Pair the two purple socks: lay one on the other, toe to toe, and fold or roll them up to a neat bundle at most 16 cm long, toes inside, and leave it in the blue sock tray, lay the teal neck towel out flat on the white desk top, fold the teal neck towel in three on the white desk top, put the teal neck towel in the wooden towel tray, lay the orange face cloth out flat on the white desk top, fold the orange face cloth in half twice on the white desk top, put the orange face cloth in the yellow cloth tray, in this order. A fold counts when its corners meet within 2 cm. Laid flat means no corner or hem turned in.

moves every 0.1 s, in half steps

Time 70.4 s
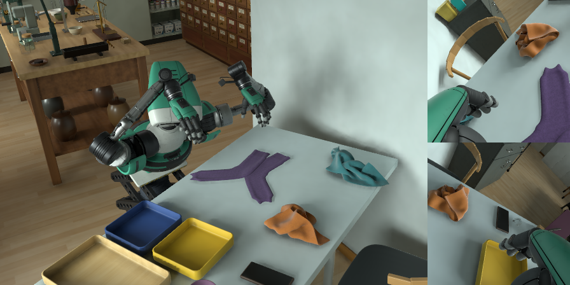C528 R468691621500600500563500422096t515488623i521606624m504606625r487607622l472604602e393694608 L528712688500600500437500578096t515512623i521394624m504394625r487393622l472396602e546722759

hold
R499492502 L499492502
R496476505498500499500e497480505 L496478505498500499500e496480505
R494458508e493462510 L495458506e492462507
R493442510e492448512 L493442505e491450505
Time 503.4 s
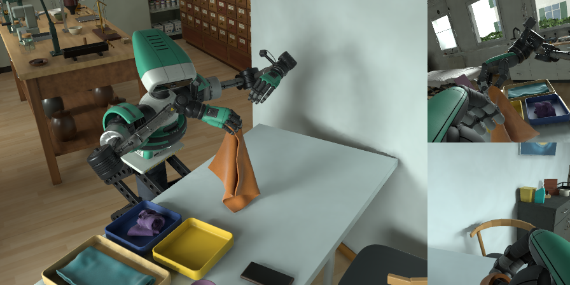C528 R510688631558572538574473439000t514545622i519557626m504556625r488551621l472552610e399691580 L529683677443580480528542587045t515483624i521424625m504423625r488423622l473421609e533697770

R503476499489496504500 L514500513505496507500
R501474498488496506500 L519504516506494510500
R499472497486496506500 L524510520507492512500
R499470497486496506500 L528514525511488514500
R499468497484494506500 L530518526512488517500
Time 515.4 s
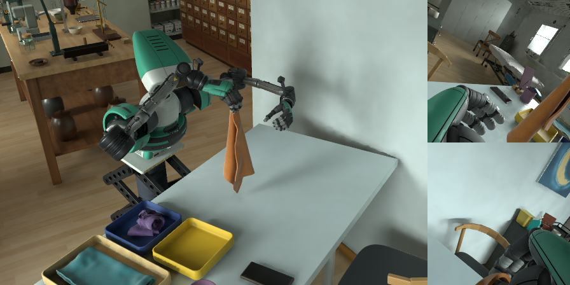C528 R509668625542591506586463466000t515545622i519557626m504556625r488551621l472552610e410677584 L547713685421530447449514585044t515483624i521424625m504423625r488423622l473421609e517705793

hold
hold
hold
hold
hold
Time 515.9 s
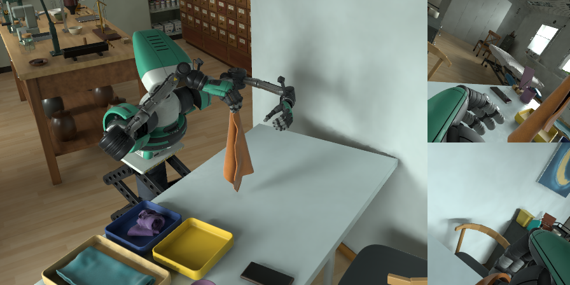C528 R509668625542591506586463466000t515545622i519557626m504556625r488551621l472552610e410677584 L547713685421530447449514585044t515483624i521424625m504423625r488423622l473421609e517705793

hold
hold
hold
hold
hold
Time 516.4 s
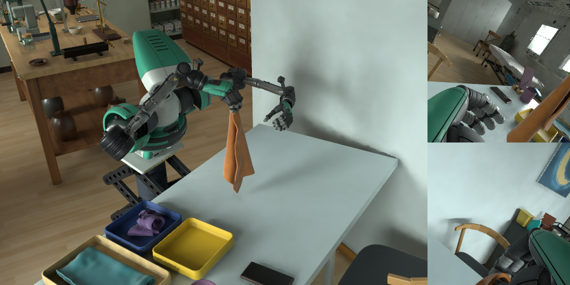C528 R509668625542591506586463466000t515545622i519557626m504556625r488551621l472552610e410677584 L547713685421530447449514585044t515483624i521424625m504423625r488423622l473421609e517705793

hold
hold
hold
hold
hold
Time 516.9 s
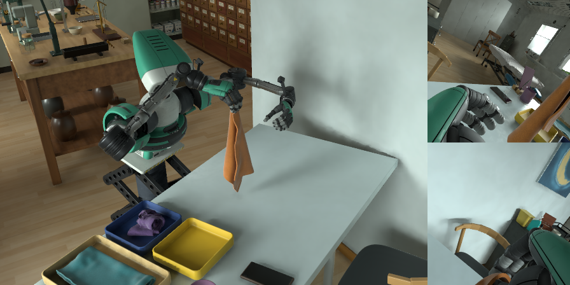C528 R509668625542591506586463466000t515545622i519557626m504556625r488551621l472552610e410677584 L547713685421530447449514585044t515483624i521424625m504423625r488423622l473421609e517705793

hold
hold
hold
hold
hold
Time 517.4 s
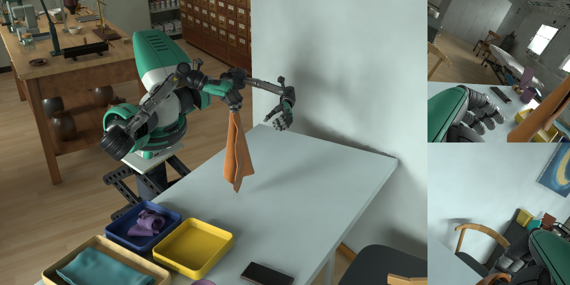C528 R509668625542591506586463466000t515545622i519557626m504556625r488551621l472552610e410677584 L547713685421530447449514585044t515483624i521424625m504423625r488423622l473421609e517705793

hold
hold
hold
hold
hold
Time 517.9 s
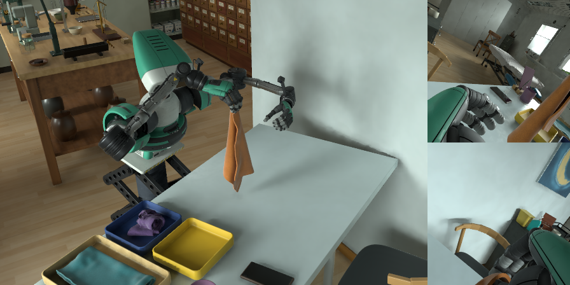C528 R509668625542591506586463466000t515545622i519557626m504556625r488551621l472552610e410677584 L547713685421530447449514585044t515483624i521424625m504423625r488423622l473421609e517705793

hold
hold
hold
hold
L477500478498496504500t500499500r500502500l500502500
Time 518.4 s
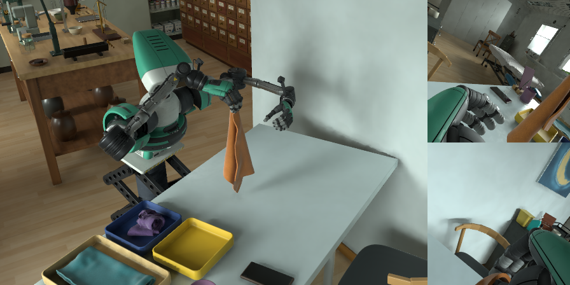C528 R509668625542591506586463466000t515545622i519557626m504556625r488551621l472552610e410677584 L547713685421530447449514585044t515483624i521424625m504423625r488423622l473421609e517705793

L455504456498492508500t501493500i500503500m500501500r500503500l500503500
L440508444497490512500t500497500i500502500m500502500r500502500l500501500e492524503
L446506447497490510500t500496500i500502500m500501500r500503500l500502500e494536499
L453506450496490509500t500489498i500506499m500504500
L458504453497492507500t500499500i500502500l500502500e500542491
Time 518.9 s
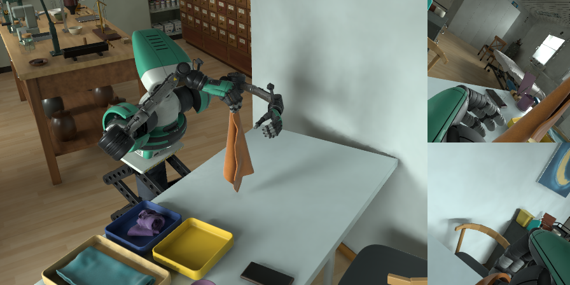C528 R509668625542591506586463466000t515545622i519557626m504556625r488551621l472552610e410676584 L535715672423522440441511580032t515474624i521429625m504426625r488427622l473424609e516711793

L464502456498492508500t500496499i500502500m500501500e502544487
Re496496500 L465504457498494508500t500505501m500501501r500501500l500502500
L466506459499494506500m500501500e502538481
L467502462498494504500t500503501m500502500r500501500
L468506465497494505500t500497500i500501500m500501500
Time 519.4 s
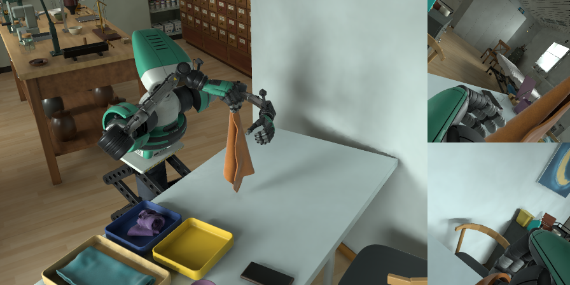C528 R509668625542591506586463466000t515545622i519557626m504556625r488551621l472552610e409676584 L527716662425518437437509577034t515477624i521429625m504428625r488428622l473426609e516721789

L472502466497496505500t499500500i500499500r500501500
L473504469500496504500t499500500i500501500m500501500
L474504472501496503500t500501500
L476502475
L482502478499498502500
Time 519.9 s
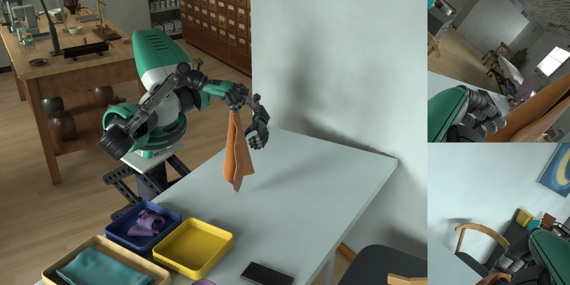C528 R509668625542591506586463466000t515545622i519557626m504556625r488551621l472552610e409676584 L520717654426515434434508575032t515476624i521430625m504429625r488429622l473426609e519723785

L489502486
hold
hold
hold
hold
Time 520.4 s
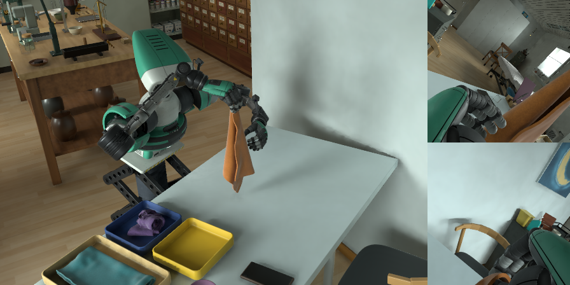C528 R509668625542591506586463466000t515545622i519557626m504556625r488551621l472552610e409676584 L519717653427514434434507575032t515476624i521430625m504429625r488429622l473426609e519723784

hold
hold
hold
hold
hold
hold
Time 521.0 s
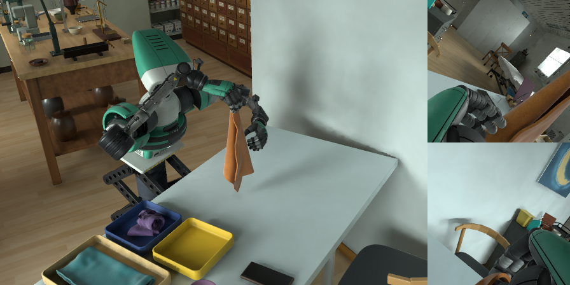C528 R509668625542591506586463466000t515545622i519557626m504556625r488551621l472552610e409676584 L519717653427514434434507575032t515476624i521430625m504429625r488429622l473426609e519723784

hold
hold
hold
hold
hold
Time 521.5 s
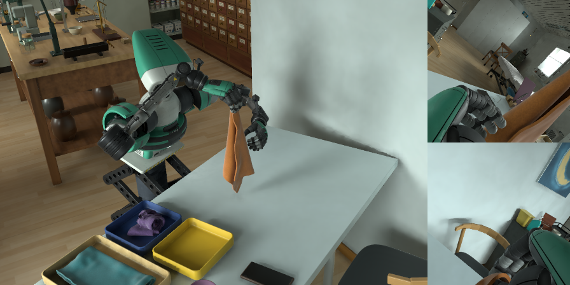C528 R509668625542591506586463466000t515545622i519557626m504556625r488551621l472552610e409676584 L519717653427514434434507575032t515476624i521430625m504429625r488429622l473426609e519723784

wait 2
L491500491i500499500l500501500
L484500483500498500500i500500501
L480500477499496502500
L480502477i500499500
L481502480500496500500i500501499
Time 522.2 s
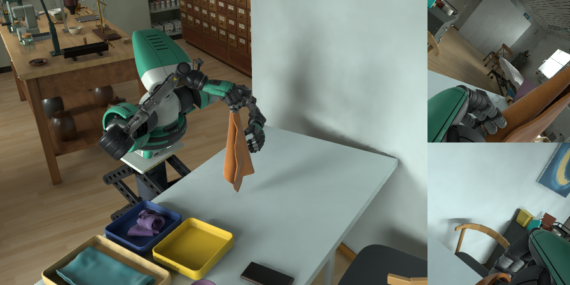C528 R509668625542591506586463466000t515545622i519557626m504556625r488551621l472552610e409676584 L516717649427513432433507574032t515476624i521430626m504429625r488429622l473427609e521723782

L483500481
L484498483i500501500
L485500484500498500500i500499500r500501500l500501500
L487502485t500496499i500501500m500501500r500505500l500505500
L487502485500498500500t500499500i500501500r500501500l500501500
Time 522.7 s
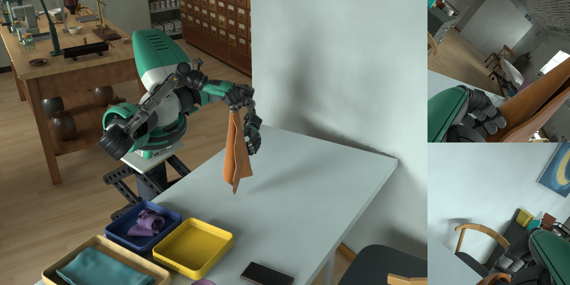C528 R509668625542591506586463466000t515545622i519557626m504556625r488551621l472552610e409676584 L512718644429514431431507572031t515476624i521430625m504430625r488430622l473429609e524721779

L487500485i500501500l500499500
L486498487500498500500t500502500i500499500l500498500
L488498488t500501500i500500501
L489498490
L494500495i500501500
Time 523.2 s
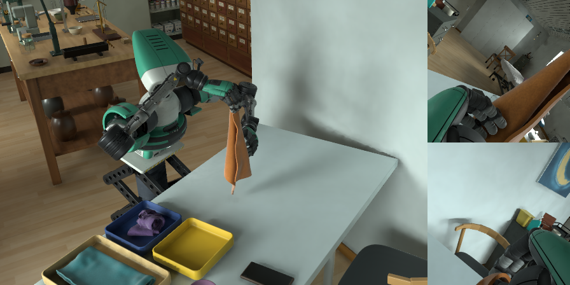C528 R509668625542591506586463466000t515545622i519557626m504556625r488551621l472552610e409676584 L509717641430514430431507572030t515476624i521430626m504430625r488430622l473428609e527718776

L496500498
hold
hold
hold
hold
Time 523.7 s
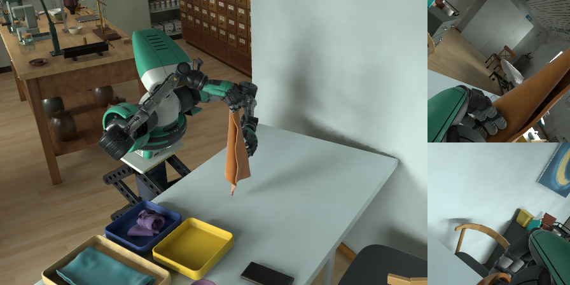C528 R509668625542591506586463466000t515545622i519557626m504556625r488551621l472552610e409676584 L509718640430514430431507572030t515476624i521431625m504430625r488430622l473428609e528717775

hold
hold
hold
hold
hold
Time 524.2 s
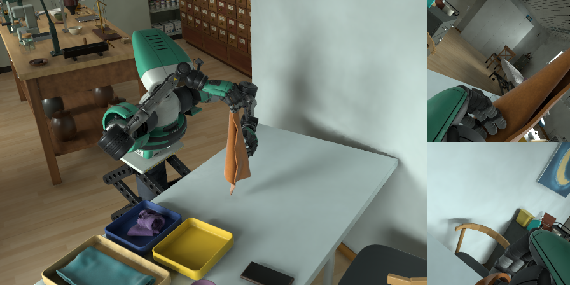C528 R509668625542591506586463466000t515545622i519557626m504556625r488551621l472552610e409676584 L509718640430514430431507572030t515476624i521431625m504430625r488430622l473428609e528718775

hold
hold
hold
hold
hold
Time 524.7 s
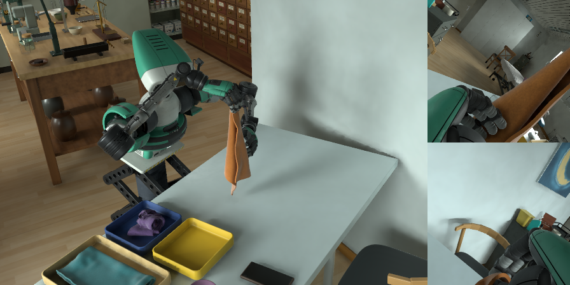C528 R509668625542591506586463466000t515545622i519557626m504556625r488551621l472552610e409676584 L509718640430514430431507572030t515476624i521431625m504430625r488430622l473428609e528718775

L497500501t500499500i500501500m500501500r500501500l500501500
L496500503t500497500i500502500r500506500l500506500
L496498505t500499500m500502500r500502500l500502500
L496498505t500497500i500502500r500504500l500504500
L496500505t501490498i500505499m500503499r500503500l500503500
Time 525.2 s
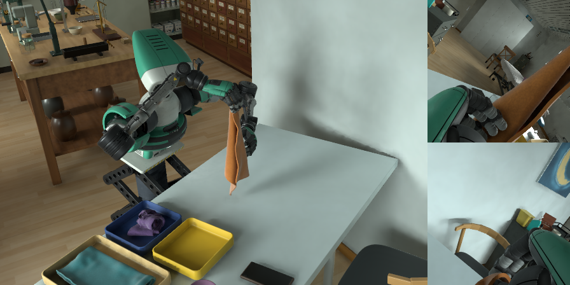C528 R509668625542591506586463466000t515545622i519557626m504556625r488551621l472552610e409676584 L508717641430514430431507572025t515473624i521433625m504432625r488434622l472432609e527717776

L496500503t500499500i500501500m499500500r500501500l500501500
L496500503502500501500t500495499i500503499m500502500r500503500l500503500
Lt500493498i500505499m500503499r500503500l500503500
Lt500494498i500504499m500503499
L496500498t500498500i500501500m500501500r500502500l500502500
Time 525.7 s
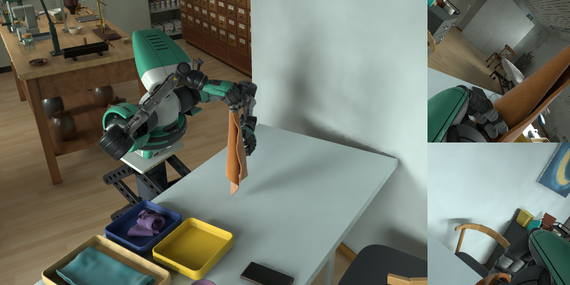C528 R509668625542591506586463466000t515545622i519557626m504556625r488551621l472552610e409676584 L507718641429514430431506572011t515464622i521440624m504436624r488439622l472437609e527717776

L495500496t500503502m500500501r500502500l500502500
L495500496t500505502i500498501
L495500496i500499501r500502500l500502500
L494500495m500501500r500502500l500502500
L493502492
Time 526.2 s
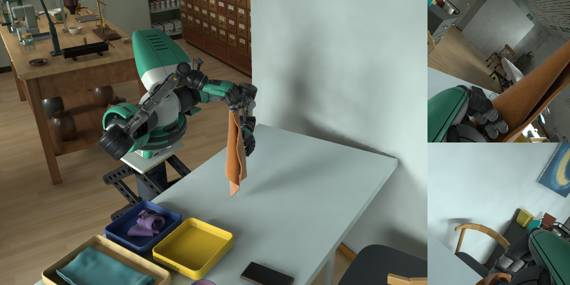C528 R509668625542591506586463466000t515545622i519557626m504556625r488551621l472552610e409676584 L506718640429514431431506572017t515469624i521438625m504436625r488441622l472439609e527719775

L495500493
Lt500501500
hold
hold
hold
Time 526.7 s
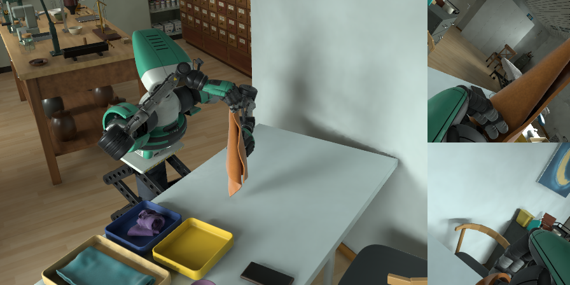C528 R509668625542591506586463466000t515545622i519557626m504556625r488551621l472552610e409676584 L506718639429514431431506572018t515470624i521438625m504436625r488442622l472440609e527721774

hold
hold
hold
hold
hold
